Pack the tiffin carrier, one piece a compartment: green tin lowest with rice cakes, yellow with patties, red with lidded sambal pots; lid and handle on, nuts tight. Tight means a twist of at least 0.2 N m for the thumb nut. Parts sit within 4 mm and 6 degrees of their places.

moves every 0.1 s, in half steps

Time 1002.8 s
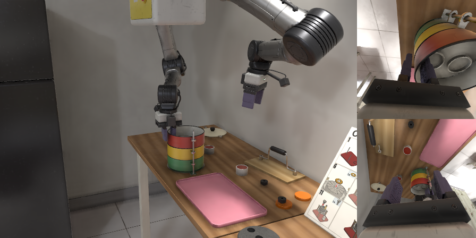C516 R561567528487599508448500415070e576507444 L489609560499600501595500530022e493546640

R540530468498484498500 L500458498
R560548452498476496500 L500438496
R568558447498470496500 L502432502500500500540e513496508
R577562444498468496495 L509434525498506500540
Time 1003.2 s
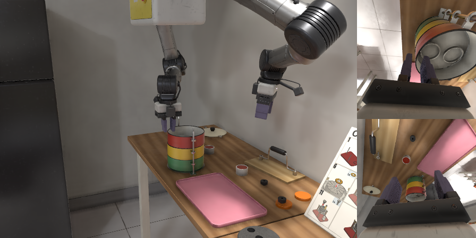C516 R572576520488599505462500408073e575502440 L489598560499600501595500530022e494546642

R579562445499468494500 L522444553498510500540
R579566445499466494500 L532456576498514500540
R575572446499466494500 L535466584496518500533
R570578450499464494500 L536470587496518498500
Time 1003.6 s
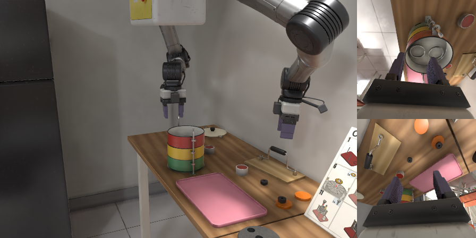C516 R587590508491600501485500401068e576500439 L495588573500600498598501520055e499538656

R564584455499464494500 L534472588496518500500
R553592462501464492500 L532472586496518500500e512422590
R540600468501462492500 L530470586494518499500e506416587
R529604479501464494500 L531468584496518500500
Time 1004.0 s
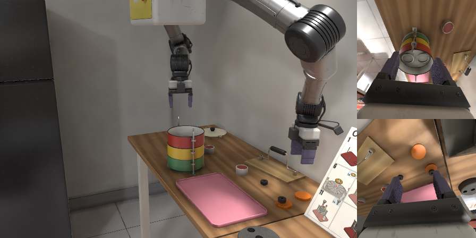C516 R599609499495600499511500401068e577506444 L502582591500600495600500508070e501522675

R520602486501468494500 L533468584496518500500
R511580495501474494500 L535468584496518500500
R502556498500482496500 L534468586494518501500
R500528500 L533468584496518502500
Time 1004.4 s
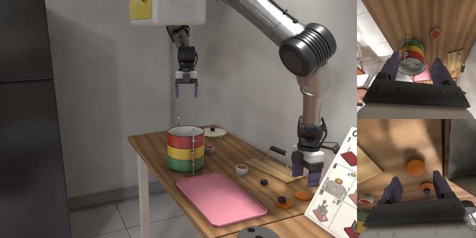C516 R601626497498600499530500404068e577515453 L509575608499600492600500494070e498504690

L533468582496516500500
R500500500 L531470582496516500500
L529472582496516502500
R500500502500498500500 L525476567496514502500
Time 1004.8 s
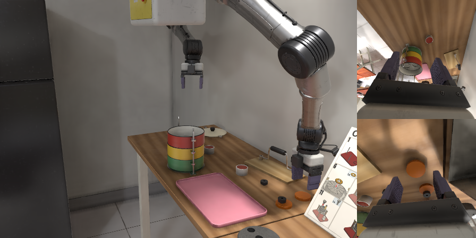C516 R601627497498600499530500405068e576516453 L516568625498599489598500483070e489486699

L519484546498510500500e462468514
L510492521e473490507
L503498506500502500500
L502500500
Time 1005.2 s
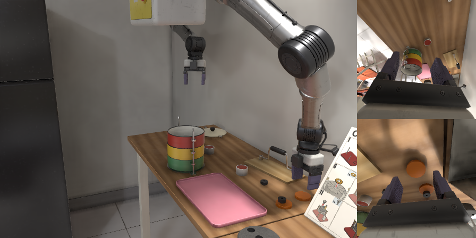C516 R601627497498600499531500405068e576516453 L518566631497599488598500478070e484482701

R500500500
R498504500
R498518502
R498534502
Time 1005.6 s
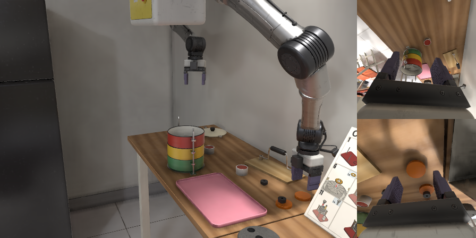C516 R601629497498600499531500405068e576517454 L519566631497599488598500478070e484482701

R498546502
R496550502
R498542500
R498530500
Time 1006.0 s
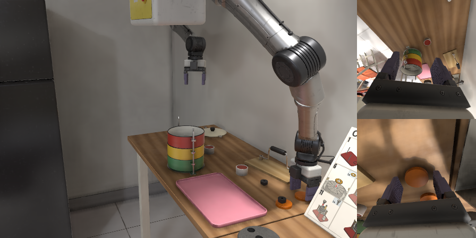C516 R600638497498600499531500405068e575523461 L519566631497599488598500478070e484482701

R502514498
R500504500
R500500500
R500500500500500500460
R500500500500500500460
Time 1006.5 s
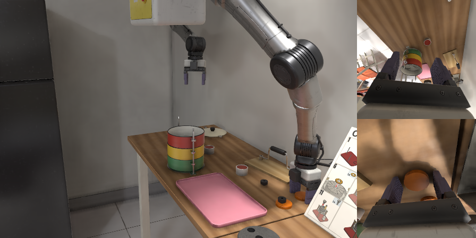C516 R601640497498600499531500405068e574524462 L519566631497599488598500478070e484482701

R500500500500502500460
hold
R500500500500500500500
hold
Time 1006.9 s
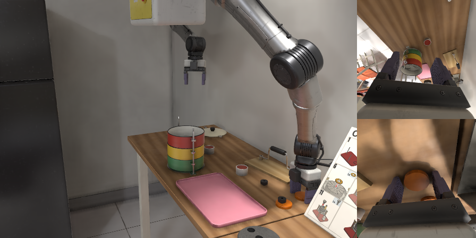C516 R601640497498600499530500405060e574524462 L519566631497599488598500478070e484482701

R500500500500500500460
R500500500500500500460
R500500500500500500490
R500500500500500500490
R500496500500500500490
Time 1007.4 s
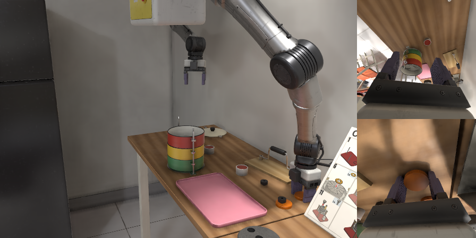C516 R601640497498600499530500405050e574524462 L519566631497599488598500478070e484482701

R500482500
R498464502
R488452513
R477448526
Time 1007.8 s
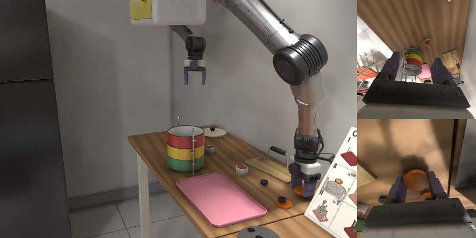C516 R600634498499600499531500405050e575520458 L519566631497599488598500478070e484482701

R473458529
R477472522
R489488511
R495496506
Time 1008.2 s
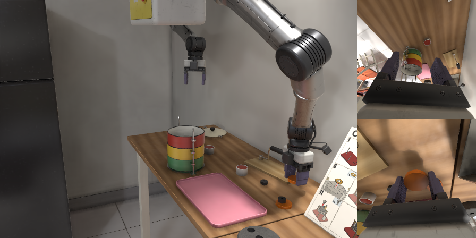C516 R595627503498600499531500405050e575518454 L519566631497599488598500478070e484482701

hold
hold
R484502518500500498500
R465504538501500494500
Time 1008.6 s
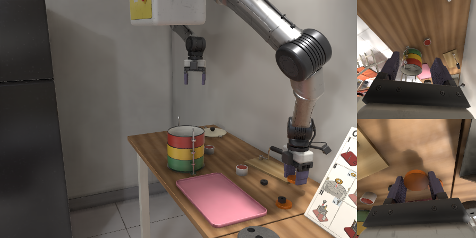C516 R595627504499600499530500405050e575518455 L519566631497599488598500478070e484482701

R443504562503500492500
R432504571503500492500
R423502578503500490500
R420502581503500490500
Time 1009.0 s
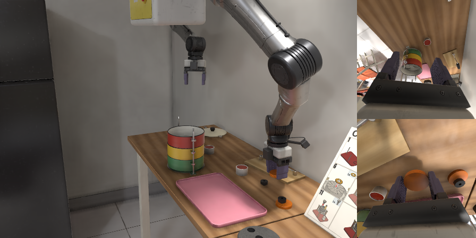C516 R582628518505600501530499405050e571525458 L519566631497599488598500478070e484482701

R418504583503500490500
R422506582503500490500
R424504580503500490500
R431502573503500492500
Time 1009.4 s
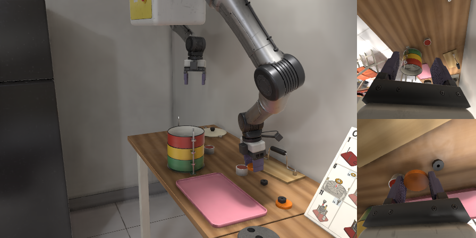C516 R566629535512599503530499405050e564534467 L519566631497599488598500478070e484482701

R447502556503500494500
R465500538502500496500
R482500518
R493500507
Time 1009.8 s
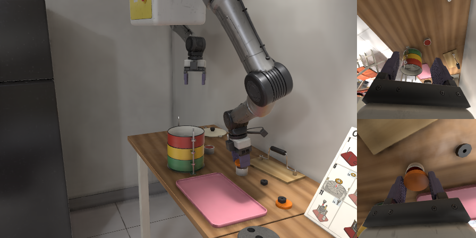C516 R558629544515599504530500405050e560539473 L519566631497599488598500478070e484482701

hold
hold
R500512500
R500522498
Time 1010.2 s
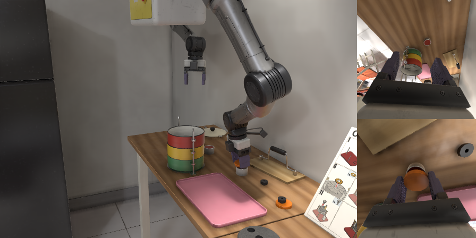C516 R558631544515599504530500405050e560539473 L519566631497599488598500478070e484482701

R502522500
R506512503
R507506505497500508500
R508506503494500515500
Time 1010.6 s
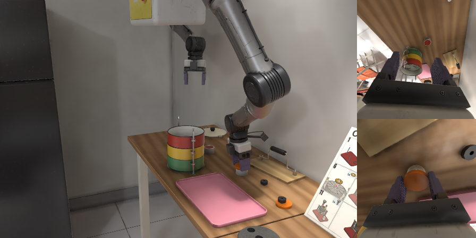C516 R559633545511599503530500405050e560540475 L518566631497599488598500478070e484482701

R508506501494500521500
R506508501493500523500
R504512500494500515500
R502514500
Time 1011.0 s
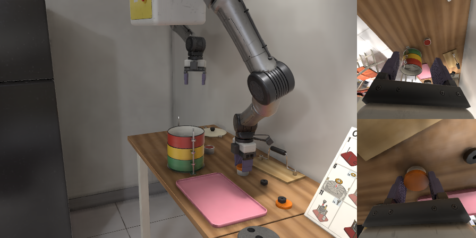C516 R560635545499600499530500405050e563539479 L519566631497599488598500478070e484482701

R498514500
R498510500
R498502500
R498490500
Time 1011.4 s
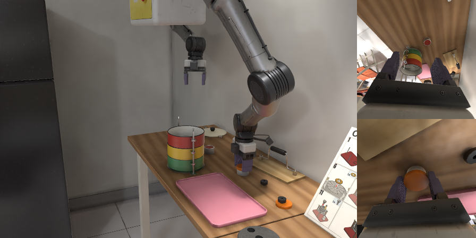C516 R560635545499600499530500405050e563539479 L519566631497599488598500478070e484482701

R500478500
R502474498
R502484498
hold
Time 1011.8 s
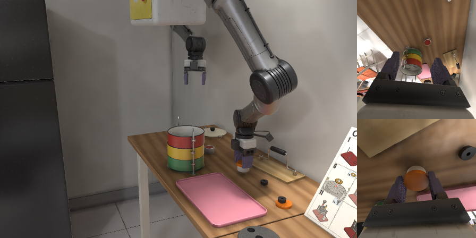C516 R560631544499600499530500405050e564538477 L519566631497599488598500478070e484482701

hold
hold
R500476500
R500452500
R500422502
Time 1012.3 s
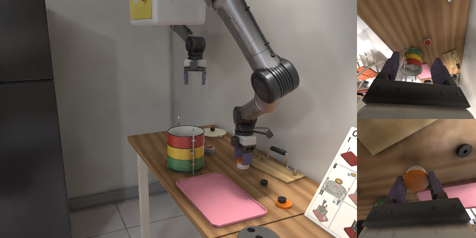C516 R559626545499600499530500405050e566536475 L518566631497599488598500478070e484482701

R491408505
R470406515
R451416525
R432432534
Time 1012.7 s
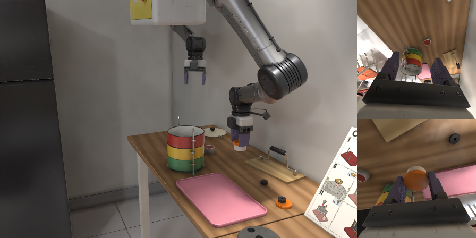C516 R554608547499600499530500405050e568533471 L519566631497599488598500478070e484482701

R419444539
R413450540
R411452542
R410452544
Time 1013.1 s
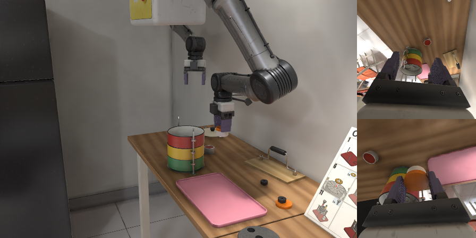C516 R538597555499600499530500405050e564539479 L519566631497599488598500478070e484482701

R410454546
R409456542
R411464538
R428490534
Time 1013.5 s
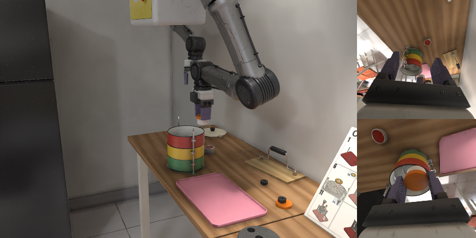C516 R519588565499600499530500405050e556545491 L519566631497599488598500478070e484482701

R448520528
R474538515
R489540505
R500526498
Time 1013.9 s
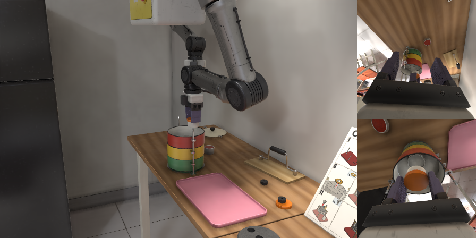C516 R512594569499600499530499405050e550548496 L519566631497599488598500478070e484482701

hold
hold
hold
R502512500
R502528500
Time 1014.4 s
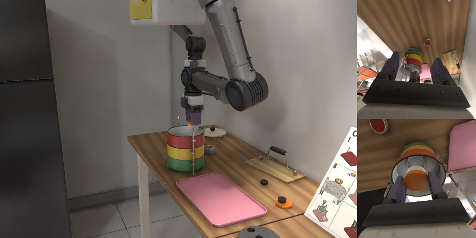C516 R512595568499600499530500405050e550548495 L519566631497599488598500478070e484482701

R502538500
R502540500
R500538500
R498534500
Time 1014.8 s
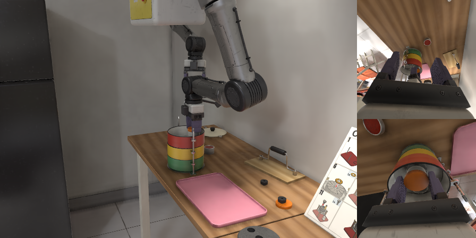C516 R513604568499600499530499405050e549548495 L519566631497599488598500478070e484482701

R498526502
R500520500
R500512500
hold
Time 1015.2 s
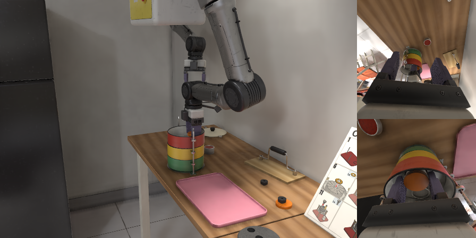C516 R513608569499600499530500405050e548549496 L519566631497599488598500478070e484482701

hold
R500502500500500500514
R500502500500500500508
hold
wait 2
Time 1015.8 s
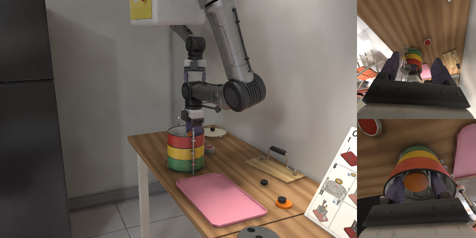C516 R513608569499600499530500405058e548549496 L519566631497599488598500478070e484482701

hold
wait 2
R500478500
R502456498500500500484
R511436491500502500500
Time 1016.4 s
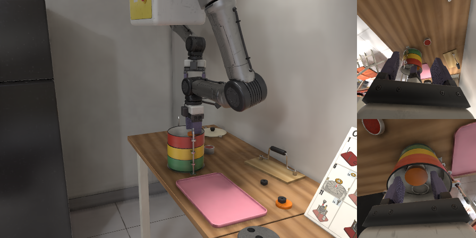C516 R513602568499600499530500405058e549548495 L519566631497599488598500478070e484482701

R521432478500508500500
R542458450500516500500
R561494424498526500500
R571518407498530500500
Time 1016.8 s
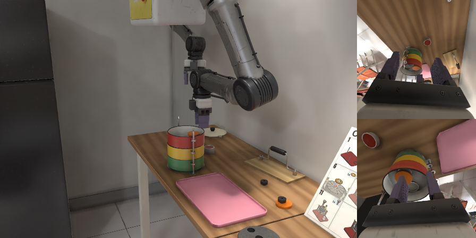C516 R522596557499600499517499401042e554545484 L519566631497599488598500478070e484482701

R571524409500530500500
R573526410500530500500
R577526410500530500500
R577526408500530500500
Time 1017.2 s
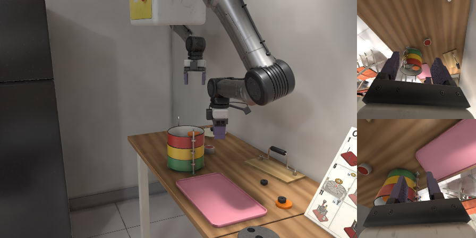C516 R537601538498600500496500400042e558536464 L519566631497599488598500478070e484482701

R575524408500530500500
R573522410500530500500
R572520412500530500500
R572522412500530500500
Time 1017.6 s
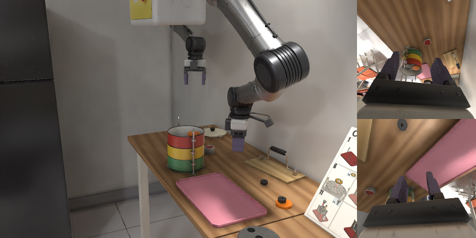C516 R552606520498600500474500403042e560524447 L519566631497599488598500478070e484482701

R574522412500530500500
R574520412500530500500
R576520414500530500500
R574522414500530500500
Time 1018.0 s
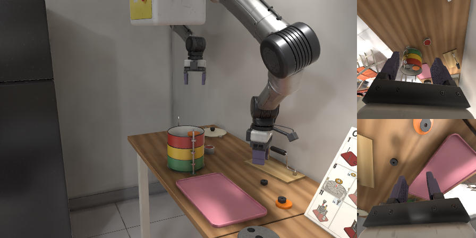C516 R567610501498600501454500411042e561514437 L519566631497599488598500478070e484482701

R572526416500530498500
R565540425500526498500
R553556440500520500500
R532558465500512500500
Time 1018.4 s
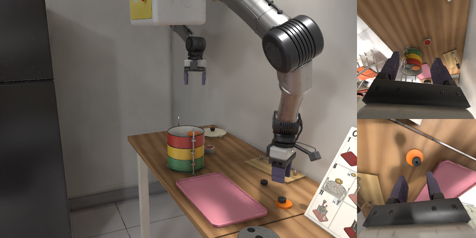C516 R580619487498600501440500420042e561510435 L519566631497599488598500478070e484482701

R514548485
R500528496498502500500
hold
hold
hold
